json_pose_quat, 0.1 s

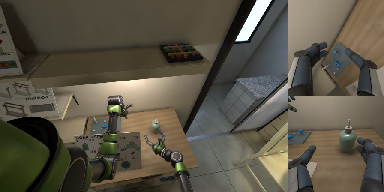R 524 111 140, 78 55 -30, 58 -82 2, 105, tips 0 -62 146, 12 61 147, -12 61 147. L 588 392 223, 52 32 -79, -43 -70 -57, 44, tips 0 31 146, 12 -30 147, -12 -30 147. Base. Camera 109 31 970, 66 25 -71, 36 -93 0
{"right": {"position": [0.524, 0.111, 0.140], "rotation": [0.172, -0.767, -0.249, -0.565], "gripper": 0.105, "thumb": [0.000, -0.062, 0.146], "index": [0.012, 0.061, 0.147], "middle": [-0.012, 0.061, 0.147]}, "left": {"position": [0.588, 0.392, 0.223], "rotation": [0.250, -0.897, 0.297, -0.209], "gripper": 0.044, "thumb": [0.000, 0.031, 0.146], "index": [0.012, -0.030, 0.147], "middle": [-0.012, -0.030, 0.147]}, "base": [0.000, 0.000, 0.000]}

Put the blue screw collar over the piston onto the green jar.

{"right": {"position": [0.530, 0.108, 0.137], "rotation": [0.170, -0.769, -0.246, -0.566], "gripper": 0.106}, "left": {"position": [0.589, 0.415, 0.208], "rotation": [0.249, -0.880, 0.351, -0.202], "index": [0.012, -0.029, 0.147]}}
